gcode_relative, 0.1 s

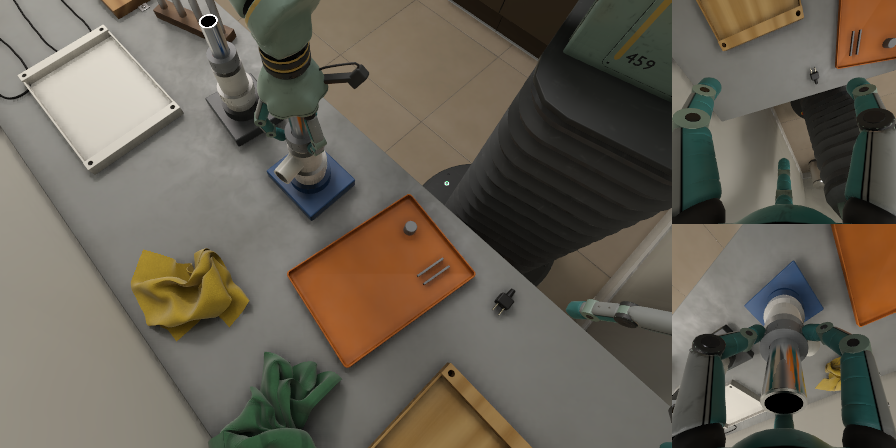R 425 -408 1022, 0 0 -100, 98 18 0, 48, tips 0 -32 146, 28 15 146, -27 16 146. L 477 105 1121, 0 0 -100, 0 -100 0, 142, tips 0 82 147, 71 -41 147, -71 -41 147. Base. Camera 657 -152 1511, -26 -22 -94, -59 81 -3

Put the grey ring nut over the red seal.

T1 G91 G1 X0.0 Y0.0 Z0.0 A0.0 B0.0 C0.0 S39.5
T1 M100 (thumb) 0.0 -7.0 2.0
T1 M100 (index) 9.0 6.0 3.0
T1 M100 (middle) -7.0 6.0 3.0
